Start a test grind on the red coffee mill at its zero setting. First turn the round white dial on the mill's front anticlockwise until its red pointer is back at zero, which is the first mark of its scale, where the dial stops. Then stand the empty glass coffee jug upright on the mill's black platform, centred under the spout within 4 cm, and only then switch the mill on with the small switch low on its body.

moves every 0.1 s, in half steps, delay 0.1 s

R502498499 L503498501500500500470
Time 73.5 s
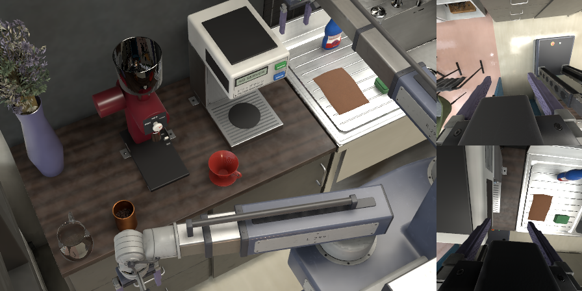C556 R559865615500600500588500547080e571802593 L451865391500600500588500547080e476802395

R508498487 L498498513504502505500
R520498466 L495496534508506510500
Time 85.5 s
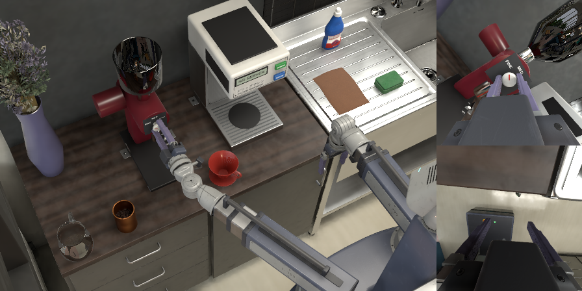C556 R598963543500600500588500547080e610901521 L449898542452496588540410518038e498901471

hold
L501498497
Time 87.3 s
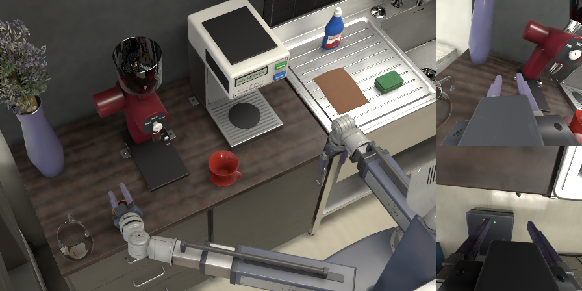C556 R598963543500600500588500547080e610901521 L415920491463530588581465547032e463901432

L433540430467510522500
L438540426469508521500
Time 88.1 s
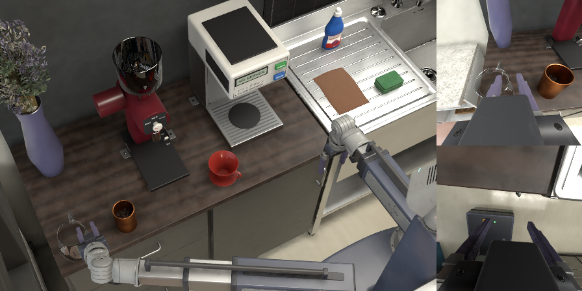C556 R598963543500600500588500547080e610901521 L394933468463551577590500543032e443901418

hold
hold
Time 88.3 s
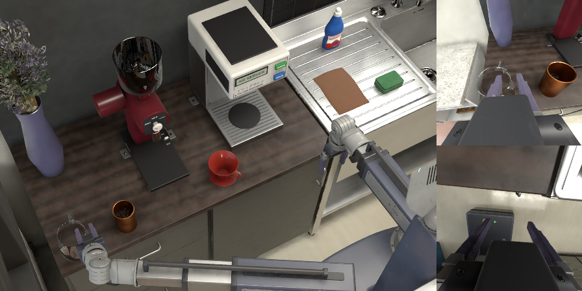C556 R598963543500600500588500547080e610901521 L394933468463552577590500543032e442901418

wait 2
L503496501
L503496503
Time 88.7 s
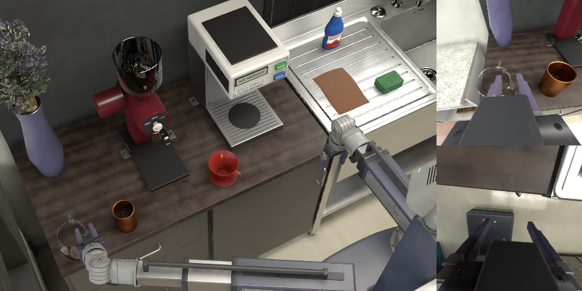C556 R598963543500600500588500547080e610901521 L394933468463552577590500543032e442901418

hold
hold
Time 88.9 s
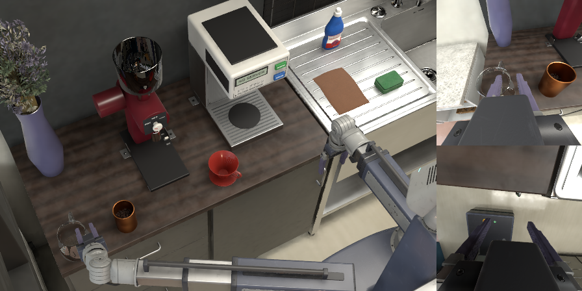C556 R598963543500600500588500547080e610901521 L394933468463552577590500543032e442901418

hold
L498510505495500498500
L493522511488500496500
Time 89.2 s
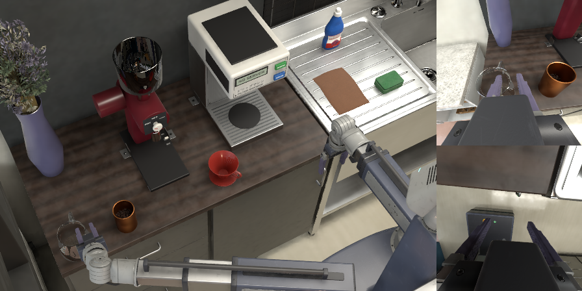C556 R598963543500600500588500547080e610901521 L394934468464553577590500543032e442901419

L491530516485500493500
L491532518482500491500
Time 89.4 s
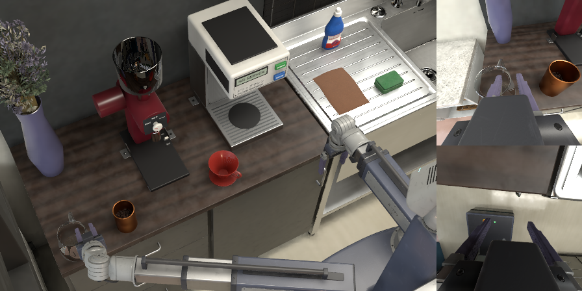C556 R598963543500600500588500547080e610901521 L393937470465558574590500543032e440901422

L493530517483500493500
L495524515485500495500
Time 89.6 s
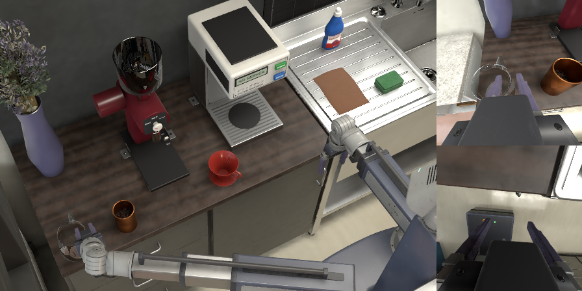C556 R598963543500600500588500547080e610901521 L392940472467563570590500543032e438901425

L497516510490500495500
L498508505
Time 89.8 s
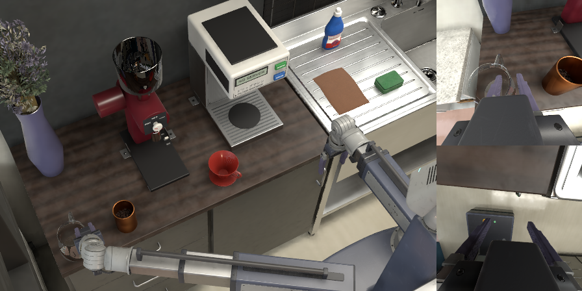C556 R598963543500600500588500547080e610901521 L392942473468566568590500543032e437901427

L499502503497500499500
L501500502
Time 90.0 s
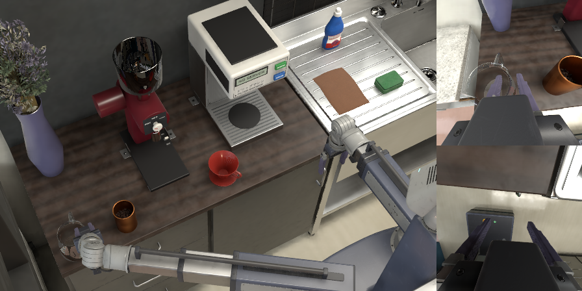C556 R598963543500600500588500547080e610901521 L391943473468567567590500543032e436901428

hold
L503498501500500500468
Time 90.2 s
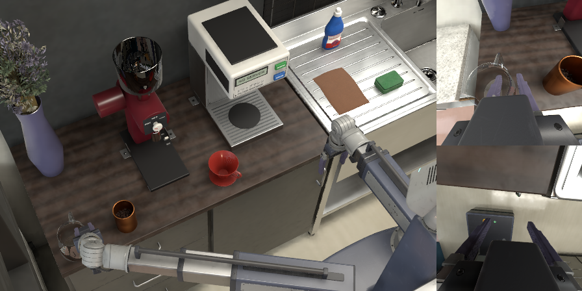C556 R598963543500600500588500547080e610901521 L392943473468567567590500543032e436901428

hold
hold
hold
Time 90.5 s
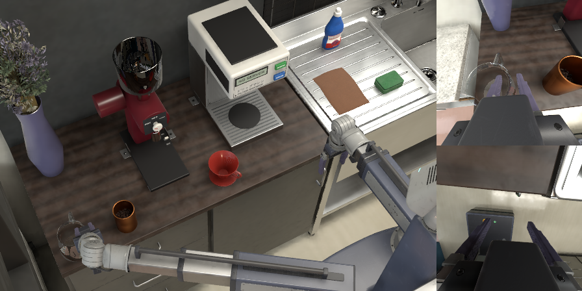C556 R598963543500600500588500547080e610901521 L392943473468567567590500543025e436901429

hold
hold
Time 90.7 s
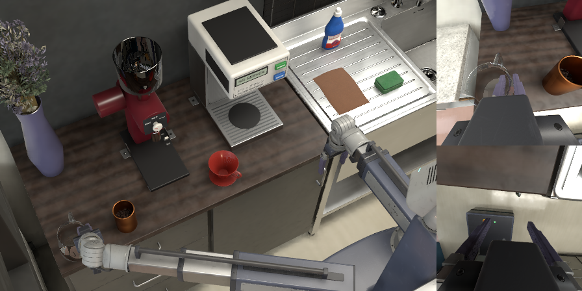C556 R598963543500600500588500547080e610901521 L392943473468567567590500543011e436901429

hold
hold
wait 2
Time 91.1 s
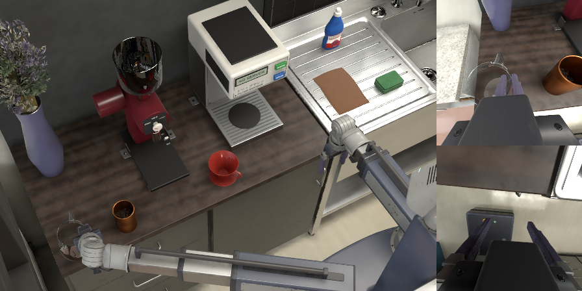C556 R598963543500600500588500547080e610901521 L392943473468568567590501543011e436901429

R500494500 L500494500
R500482500e500482500 L500480500e500482500
R501466502e501466502 L503462501e500466500
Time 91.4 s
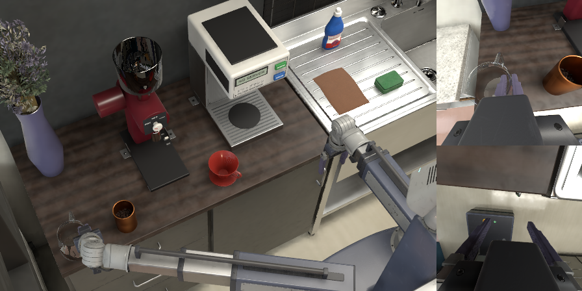C556 R598963543500600500588500547080e610900521 L391943473468568566590501543010e436900429

R503456501e501458502 L503452501e502458499
R503458501e500460500 L500456500e500460500
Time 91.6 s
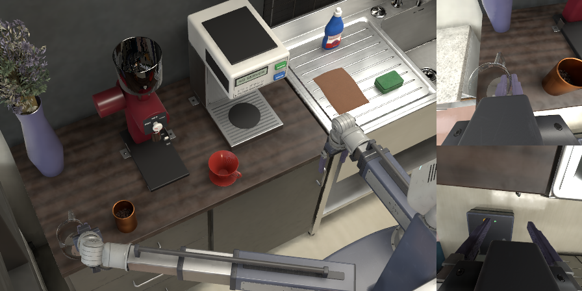C556 R598960543500600500588500547080e610897521 L392940473469567567590500543010e436897429

R502472499e500474500 L500470500e500474500
hold
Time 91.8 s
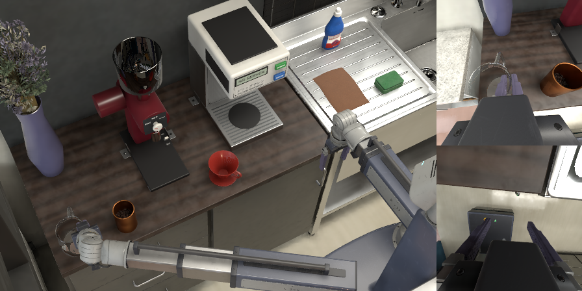C556 R598955543500600500588500547080e610893521 L391935473469568567590500543009e436893428

hold
hold
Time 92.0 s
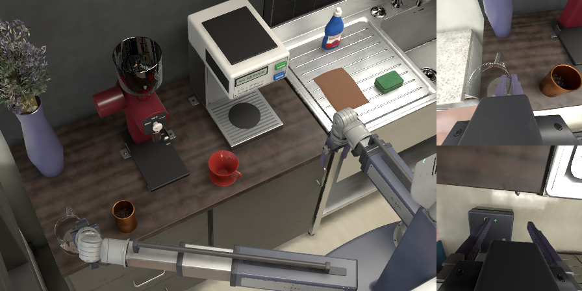C556 R598954543500600500588500547080e610892521 L391934473469568567590500543009e436892429

L503496520501498502500
L503496544
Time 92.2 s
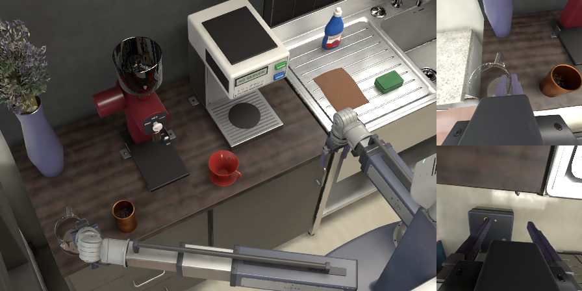C556 R598954543500600500588500547080e610892521 L391934473468567567590500543009e436892430

L505498570500496500500
L506498585500494500500
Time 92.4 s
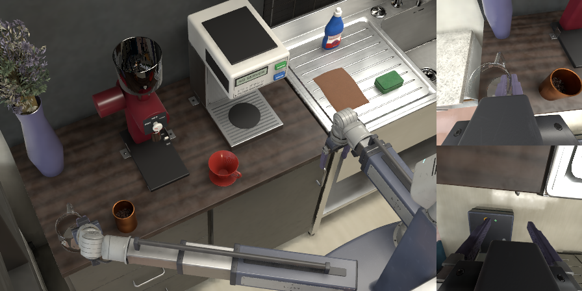C556 R598954543500600500588500547080e610892521 L392934479468567566590500544009e437892435

L514496599501492502500
L523496602501492502500
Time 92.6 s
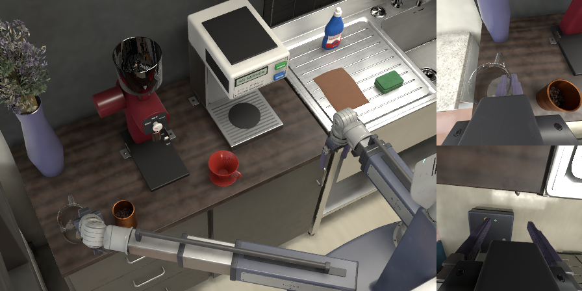C556 R598954543500600500588500547080e610892521 L392934489466568565589500546009e439892445

L536496602500490500500
L546496601500488500500
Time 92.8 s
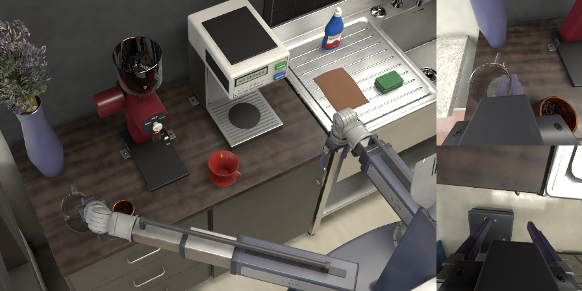C556 R598954543500600500588500547080e610892521 L394934497464568565588500548009e440892449

L558496592501486502500
L568496584501486502500
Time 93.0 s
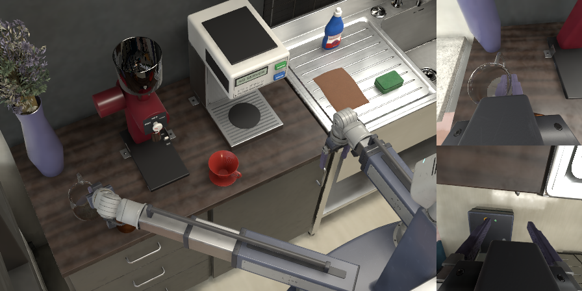C556 R598954543500600500588500547080e610892521 L398934507462568563585500552009e446892459

L578496572500484500500
L585496561502482499500
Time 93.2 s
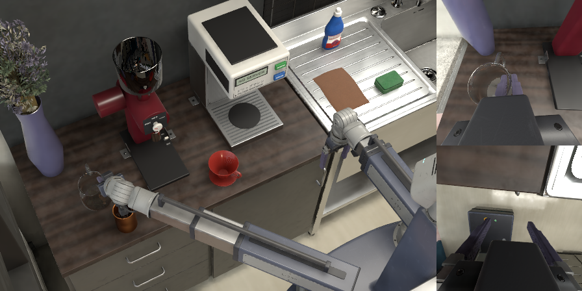C556 R598954543500600500588500547080e610892521 L407934518457567560582501558009e459892471

L593496552502480499500
L597496547500478500500
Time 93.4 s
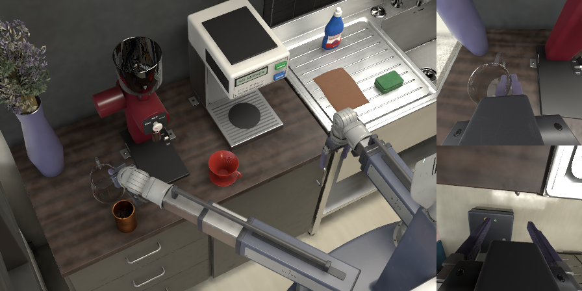C556 R598954543500600500588500547080e610892521 L413934523454568558579500562009e464892474

L600498543500474500500
L600498543500472500500
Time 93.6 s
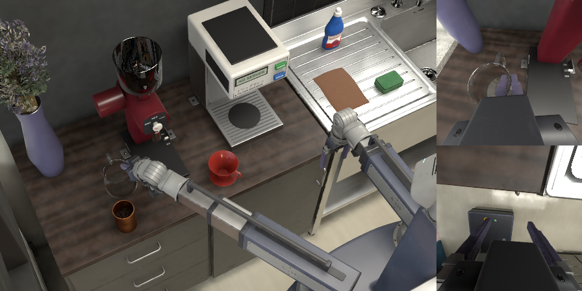C556 R598954543500600500588500547080e610892521 L423934528450567554573500568009e475892480

L592498546500468500500
L584498551500464500500
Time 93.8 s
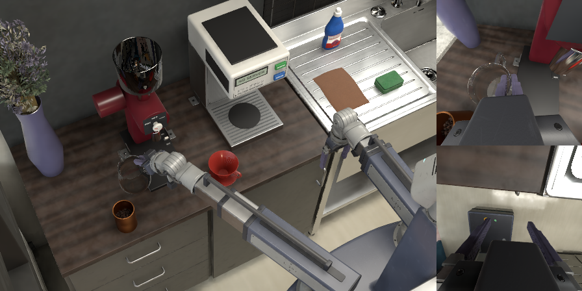C556 R598954543500600500588500547080e610892521 L436934534443568547564500577009e493892489

L565498560500462500500
L545496567502462499500
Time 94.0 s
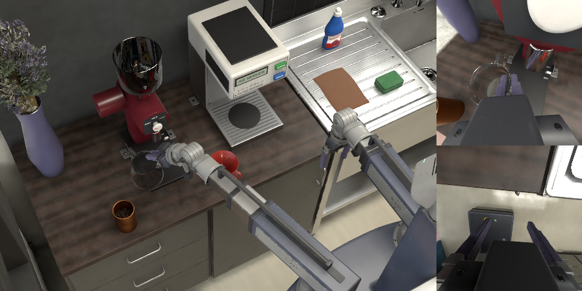C556 R598954543500600500588500547080e610892521 L445934539438568539553500585009e502892499

L524496568502468499500
L509496562501474502500
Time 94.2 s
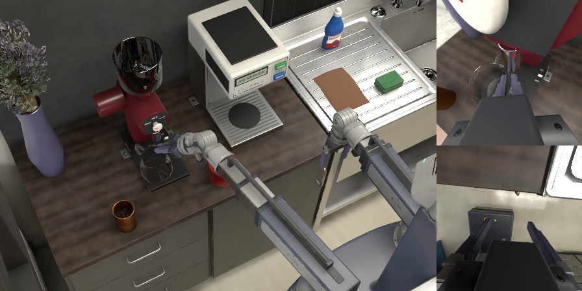C556 R598954543500600500588500547080e610892521 L448934546433568531541500591009e505892509

L499498547500480500500
L497498533500486500500
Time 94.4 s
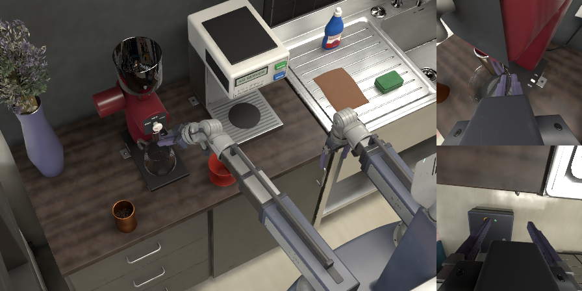C556 R598954543500600500588500547080e610892521 L449934551431567526535500594009e506892514

L498498518500492500500
hold
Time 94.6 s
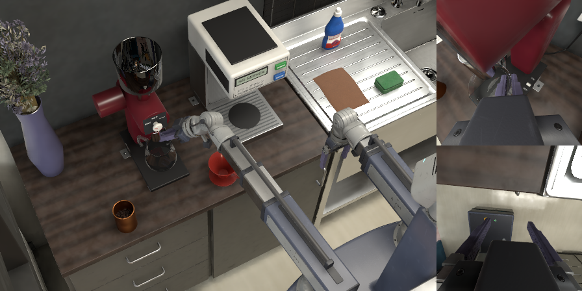C556 R598954543500600500588500547080e610892521 L448934556429567522529500596009e506892521

hold
hold
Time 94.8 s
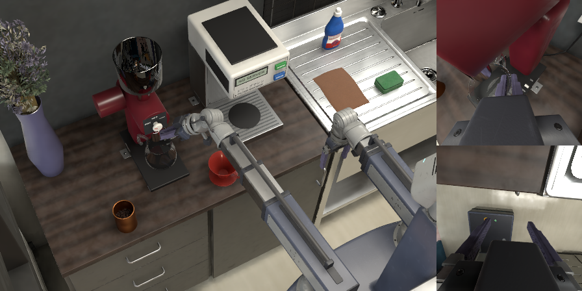C556 R598954543500600500588500547080e610892521 L448934556429568521528500596009e506892521

hold
hold
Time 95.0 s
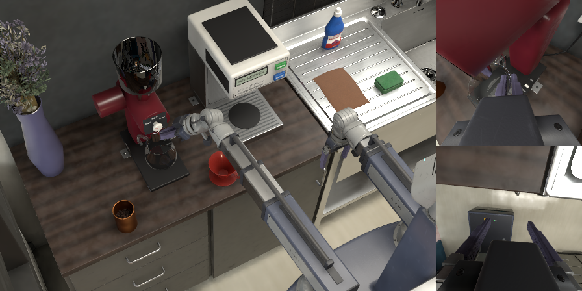C556 R598954543500600500588500547080e610892521 L448934556429568521529500596009e506892521

L499498496
hold
hold
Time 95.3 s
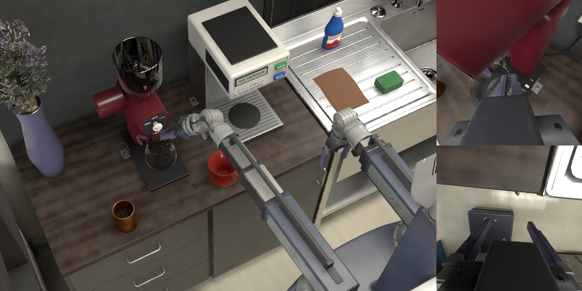C556 R598954543500600500588500547080e610892521 L448934556429568521529500596009e505892521

hold
R500502500 L500502500
R500514500e500516500 L500512500e500516500
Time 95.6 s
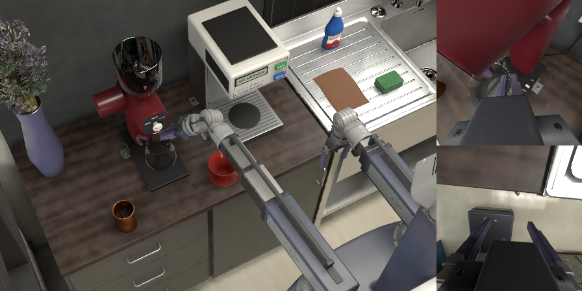C556 R598954543500600500588500547080e610892521 L448934556429568521529500596009e505892521

R500526500e500528500 L502524499e502528499
R502528499e500528500 L502526499e502528499
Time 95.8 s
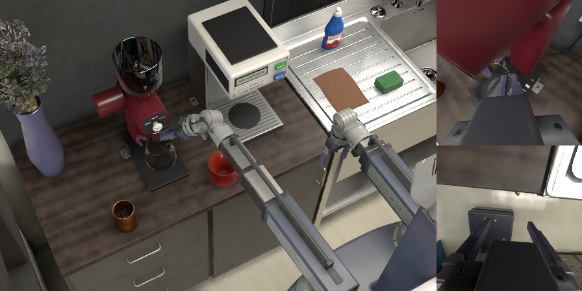C556 R598955543500600500588500547080e610893521 L448935556429568521529500596009e505893521

R502516499e500518500 L502514499e500518500
hold
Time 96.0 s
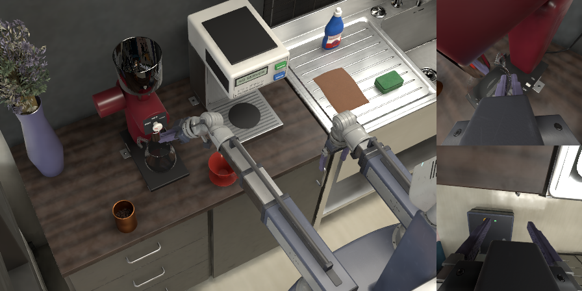C556 R598959543500600500588500547080e610897521 L448939556429567521529501596010e505897522

hold
hold
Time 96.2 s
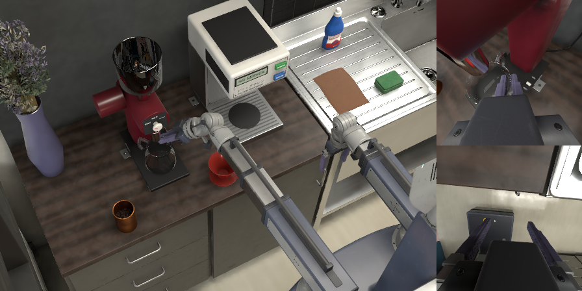C556 R598959543500600500588500547080e610897521 L448939556429568521529501596010e505897521

R498500501 L498500501502500499517
hold
hold
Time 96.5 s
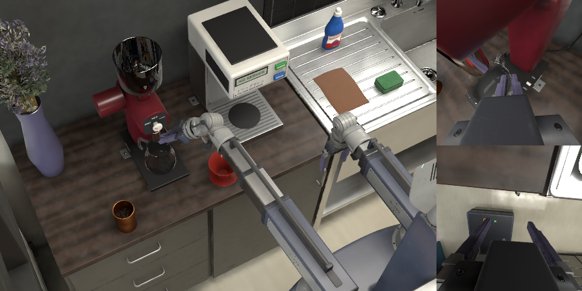C556 R598959543500600500588500547080e610897521 L448939556430568521529501596010e505897521

hold
hold
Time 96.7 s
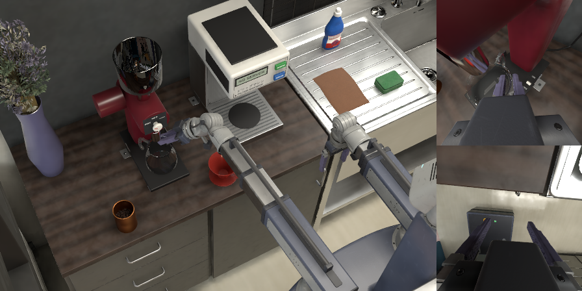C556 R598959543500600500588500547080e610897521 L448940556430568521529500596019e505897521

hold
L501494497501500502500
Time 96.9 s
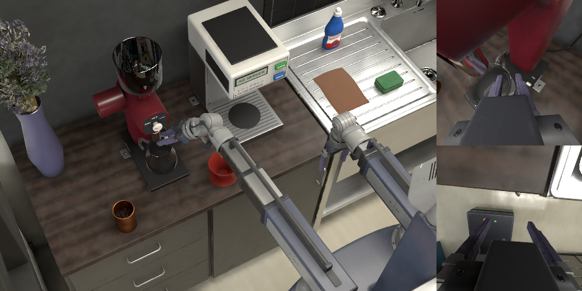C556 R598959543500600500588500547080e610897521 L448939556430568521529500596027e505897521

L504490499501500504500
L508484497503500508500
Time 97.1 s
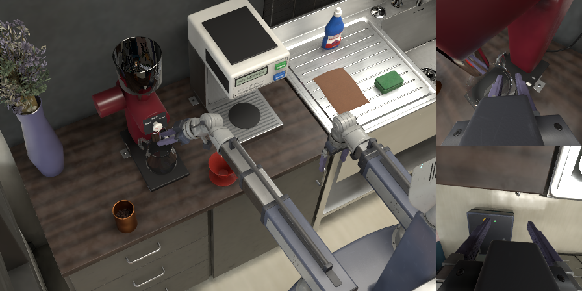C556 R598959543500600500588500547080e610897521 L448939555429567521529500596027e505897521

L513476495505500513500
L518468496506500517500
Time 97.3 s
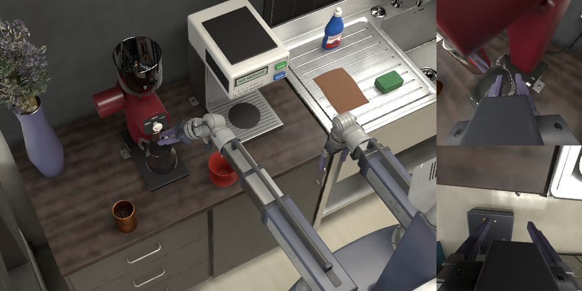C556 R598959543500600500588500547080e610897521 L449937555426564522529500596027e508897520

L525460498507500521500
L532454500508500523473
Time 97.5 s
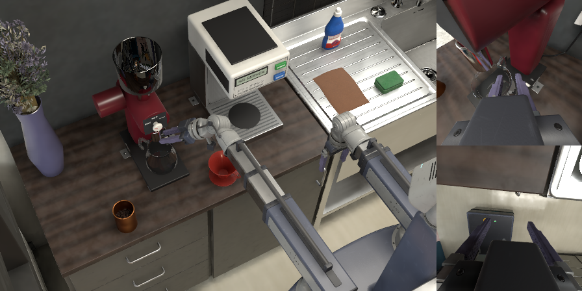C556 R598959543500600500588500547080e610897521 L451934555423559523529500596027e510897519

L554462515512498517500
L576480535517496505500
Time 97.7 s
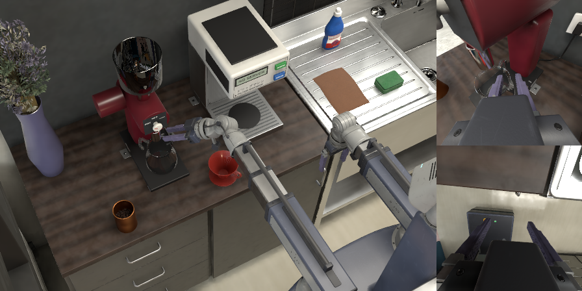C556 R598959543500600500588500547080e610897521 L457929556418551525529498596022e519897518

L574510536515492488500
L555536519508490476500
